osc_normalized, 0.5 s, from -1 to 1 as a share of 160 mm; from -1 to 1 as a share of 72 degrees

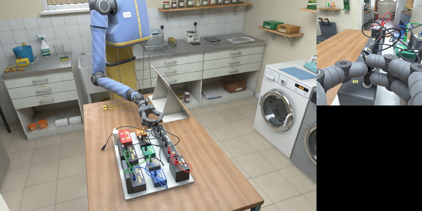R 930 -417 89, 96 -22 -19, -23 -97 -2, 0, tips 0 -14 159, 15 4 162, -15 12 161. Base. Camera 1839 -1127 871, -68 55 -50, 64 77 -3

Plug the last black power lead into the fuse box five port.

[0.004, 0.002, -0.045, 0.001, 0.010, -0.004, 1.00, 0.000, 0.045, -0.031, 0.000, -0.030, -0.018, 0.000, -0.033, -0.020, 0.000, 0.000, 0.000]
